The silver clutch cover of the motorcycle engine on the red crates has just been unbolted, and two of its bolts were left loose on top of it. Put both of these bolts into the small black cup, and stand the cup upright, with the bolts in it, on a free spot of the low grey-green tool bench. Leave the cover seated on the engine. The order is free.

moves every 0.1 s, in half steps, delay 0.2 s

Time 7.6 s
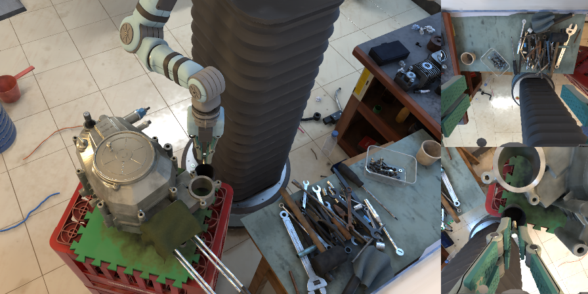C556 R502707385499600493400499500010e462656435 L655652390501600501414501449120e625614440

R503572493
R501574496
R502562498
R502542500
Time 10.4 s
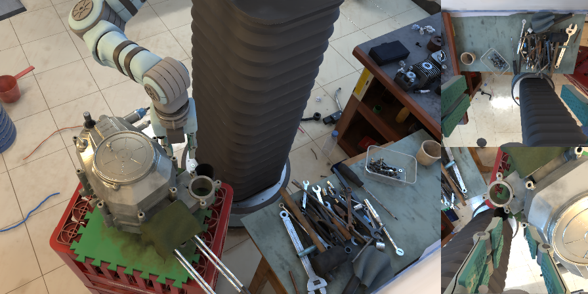C556 R486674366504599512401505488034e446627407 L655653390500600501414501449120e625614440

R396462488514498508500
R394476502518498509500
R396484512518500511500
R414492519518500511500
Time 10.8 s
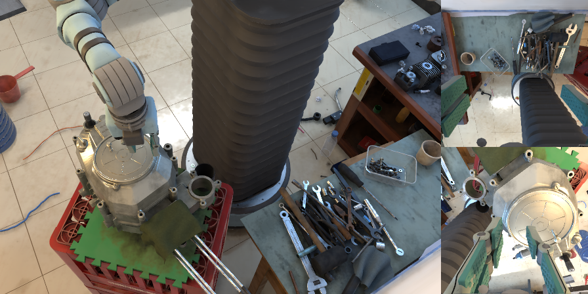C556 R467665362500598522401503487034e441613405 L655653389500600501414501449120e625614440

R432496519516500509500
R462498515
hold
hold
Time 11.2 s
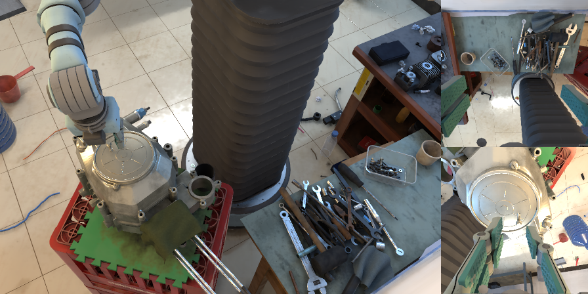C556 R451663365496594533401501487034e439607405 L655652390501600501414501449120e625614440

hold
R498504500500508502500
R498510500502516502500
R500528508502518500500
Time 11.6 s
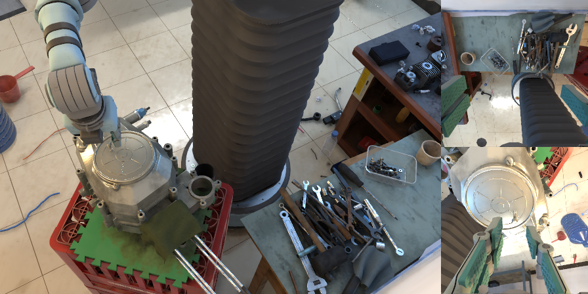C556 R450663365495594533401499487034e439605406 L655652390501600501414501449120e625614440

R499544515500516500500
R497546517
R498534513498504500475
R501516506
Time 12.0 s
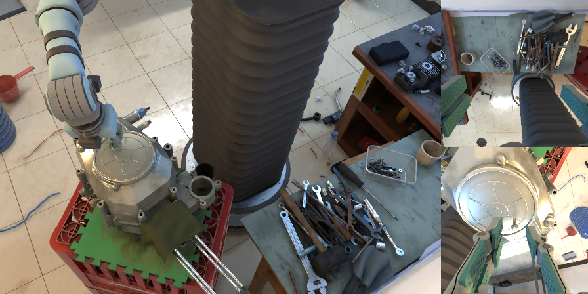C556 R450670367499594535400499499034e438607406 L655652389501600501414501449120e625614440

hold
hold
hold
hold
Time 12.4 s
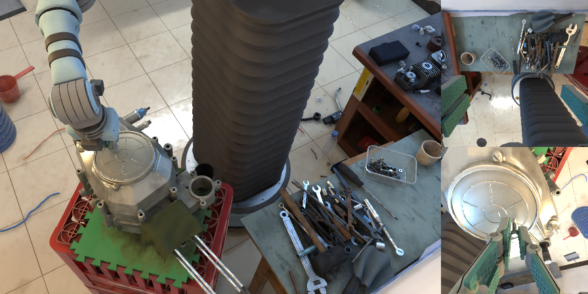C556 R450673369499594534400499500010e437606407 L655652390501600501414501449120e625614440

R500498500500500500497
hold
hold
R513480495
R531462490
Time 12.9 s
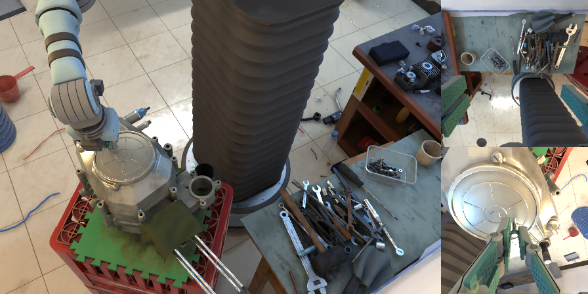C556 R450673368499594534400499500010e438606407 L655652390501600501414501449120e625614440

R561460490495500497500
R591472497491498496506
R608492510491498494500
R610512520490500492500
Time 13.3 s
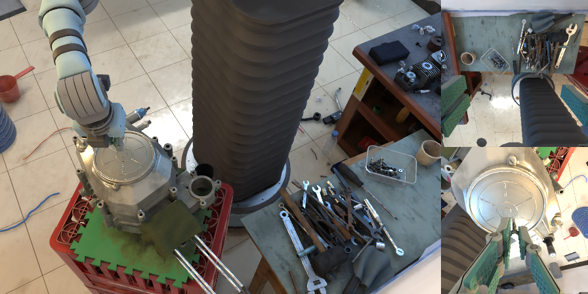C556 R456668367499594533400499500011e438607406 L655652390501600501414501449120e625614440

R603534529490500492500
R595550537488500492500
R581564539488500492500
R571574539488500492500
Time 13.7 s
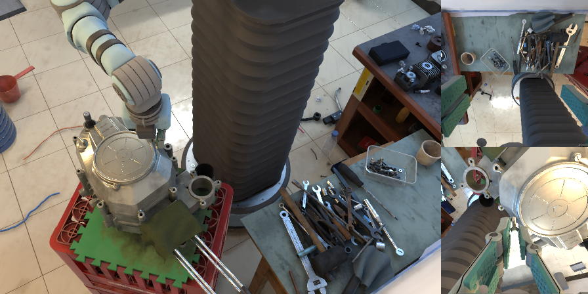C556 R478669370500597525400501499011e442617406 L655652390501600501414501449120e625614440

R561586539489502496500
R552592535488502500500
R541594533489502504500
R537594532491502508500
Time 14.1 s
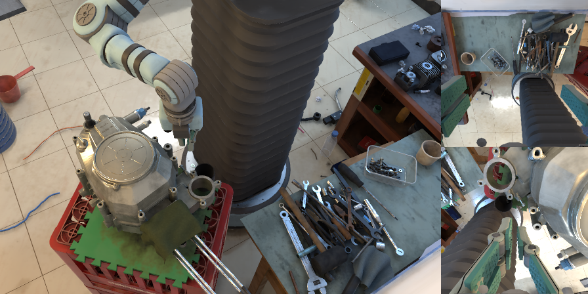C556 R492684378504598517400504499007e448634413 L655652390501600501414501449120e625614440

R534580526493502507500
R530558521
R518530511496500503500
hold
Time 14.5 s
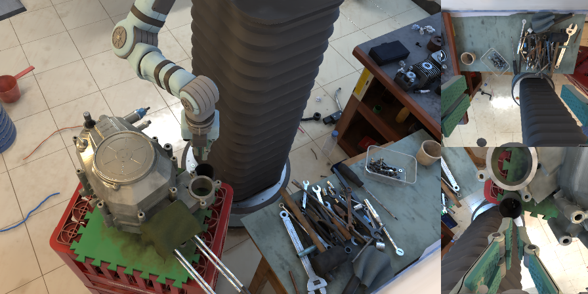C556 R500703384500599512400500500007e461653425 L655652390501600501414501449120e625614440

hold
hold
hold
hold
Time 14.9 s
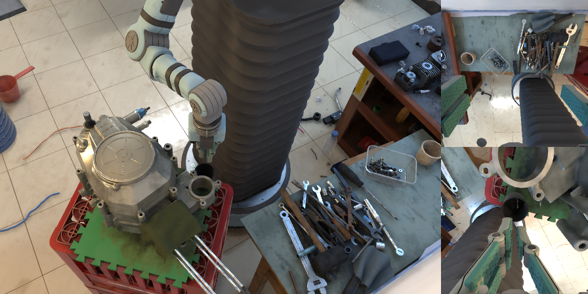C556 R502707386499599511400499500007e465657428 L655652390501600501414501449120e625614440

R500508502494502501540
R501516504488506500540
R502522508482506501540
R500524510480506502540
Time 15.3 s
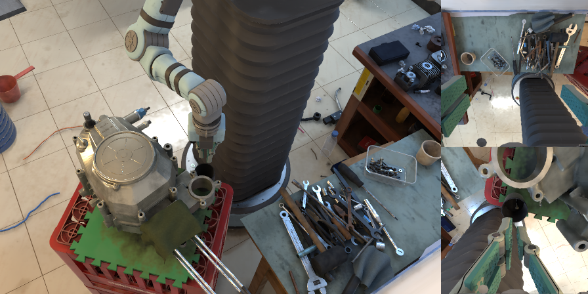C556 R502708386499600509400499500011e465657429 L655652390501600501414501449120e625614440

R500528508480508502535
R501530506482508499500
R501536506482506499500
R499540506480506502500
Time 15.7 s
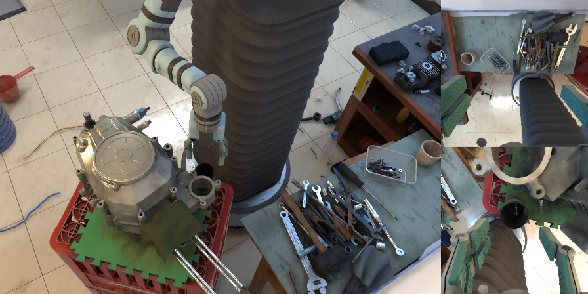C556 R502713387498600496400498506078e465659438 L655652390501600501414501449120e625614440

R499552504480506502500
R498560500482506501500
R499568494486504501500
R498566490490504500500
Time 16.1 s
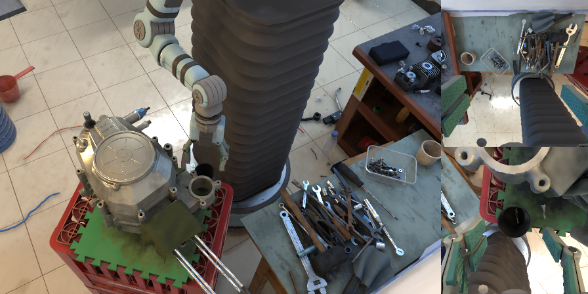C556 R502722388497599484401499511080e468661447 L655652390501600501414501449120e625614440

R498556488494502499500
R498540490496500501471
R500520492
hold
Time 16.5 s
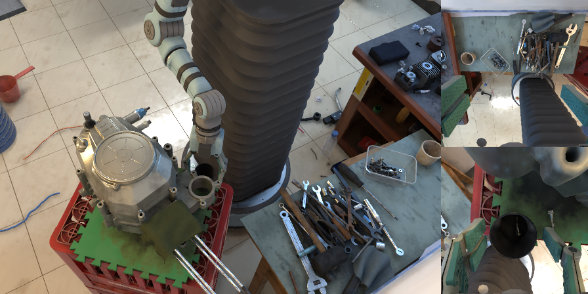C556 R502735386496597477401499514080e474663450 L655652390501600500414501449120e625614440

R500498500500500498500
hold
hold
hold
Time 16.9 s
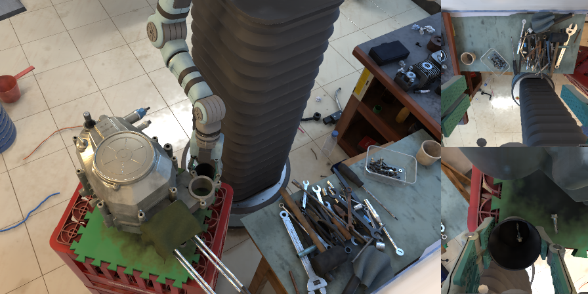C556 R502738385496597476401499513055e475663450 L655652390501600501414501449120e625614440

hold
hold
R515484501500498500500
R531468502500496500500
R558464495500492500500
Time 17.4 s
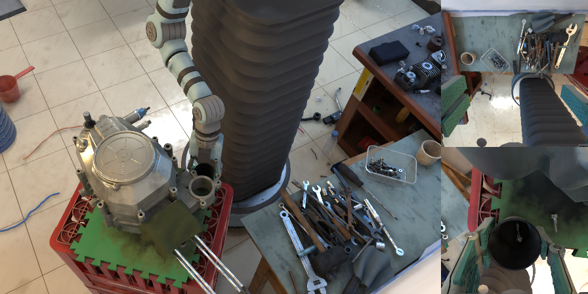C556 R502738385496597476401499513055e475663450 L655652390501600501414501449120e625614440

R581474484500488500500
R595486475500484500500
R598496471500480500500
R600506468500478498500
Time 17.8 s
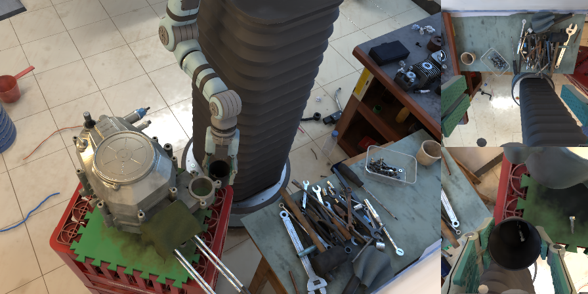C556 R515731383497597476400499507055e483666450 L655652390501600500414501449120e625614440

R598514469500476498500
R596524469500474498500
R590530468500472498500
R582534470499472496500
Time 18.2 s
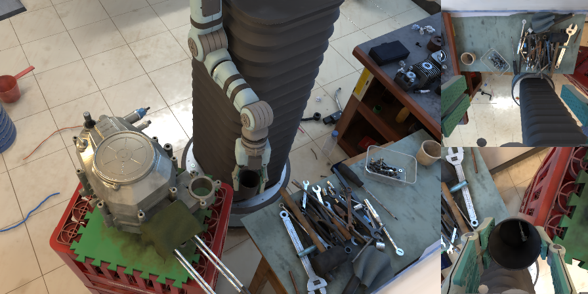C556 R535734377501597476400498491055e501667443 L655652389501600500414501449120e625614440

R568536475499474496500
R553538482500476498500
R539534488500480498500
R525528493499484496500
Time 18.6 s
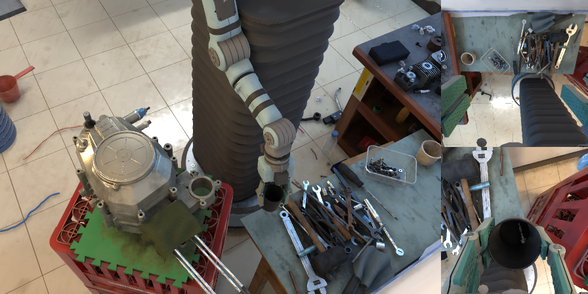C556 R551742371505597477404498472055e514663432 L655652390501600500414501449120e625614440

R516520497500490498500
R506510499500496498500
hold
hold
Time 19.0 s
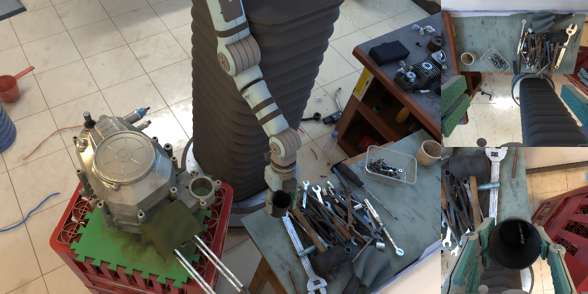C556 R556747370508597477407499462055e520660425 L655652390501600500414501449120e625614440

hold
hold
R498502500
R500508500e502504498 L500506500e500506500
R500516500e502516500 L500516500e500518500
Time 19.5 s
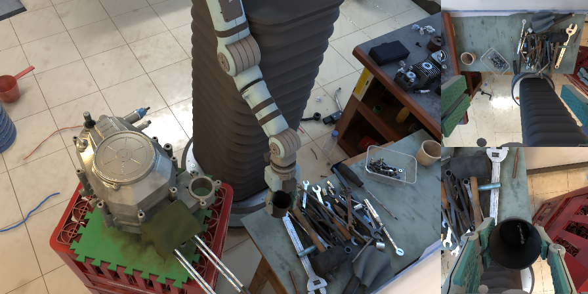C556 R556747370509597477407500462055e520660425 L655652390501600501414501449120e625614440

R500528500e500532502 L500530500e500532500
R500542500e502542500 L500542500e500542500
R500554500e504542491 L500552500e500550500
R500552500e504540491 L500552500e500550500
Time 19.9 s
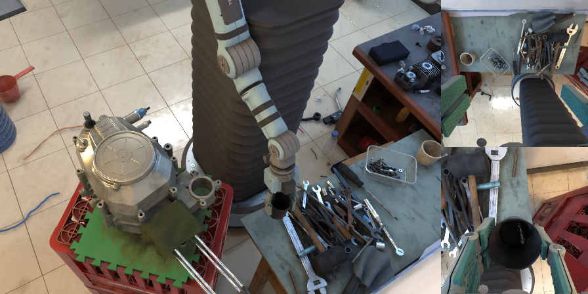C556 R556751370509597478407499462055e520662424 L655656390501600500414501449120e625617440

R502544498e503540495 L500546500e500544500
R500542500e502542498 L500542500e500544500
R500538500e498544502 L500536500e500542500
R500540500e498544502 L500538500e500542500
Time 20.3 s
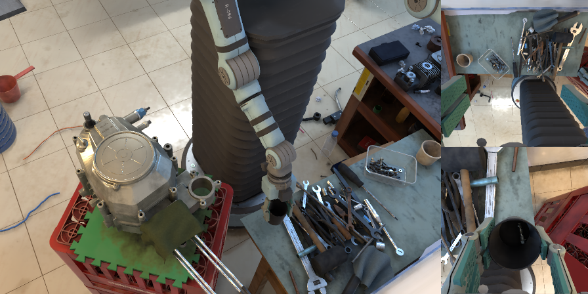C556 R556761370509597477407499462055e521670423 L655667390500600501414501449120e625627441

R500542502e500546502 L498542500e500544500
R500542500e500544502 L500542500e500544500
R500542500e500544502 L500542500e500542500
R500542500e500544500 L500542500e500542500
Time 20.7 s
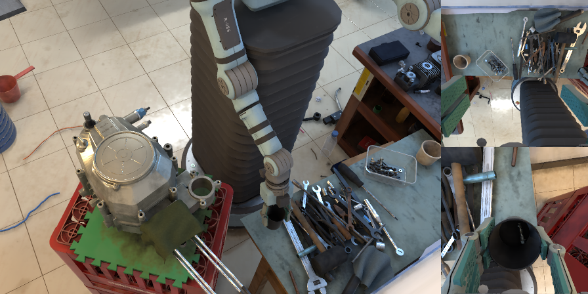C556 R556770370509597477407500462055e521679423 L655675390501600500414501449120e625635441

R500542500e500544500 L500542500e500544500
R500542500e500544500 L500542500e500544500
R500542500e500544502 L500542502e500544500
R500536500e497548507 L500534502e500540500
